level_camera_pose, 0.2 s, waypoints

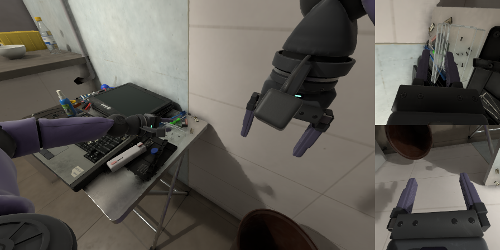R 134 155 165, 0 100 0, -82 0 57, 68. L -70 317 407, 71 42 56, -22 89 -39, 24. Camera 387, 0 61 79, 100 0 0
R533539291500600500418500557068 L482579352571542556478589461024

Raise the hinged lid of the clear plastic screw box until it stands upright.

L483579352571543556478589461024
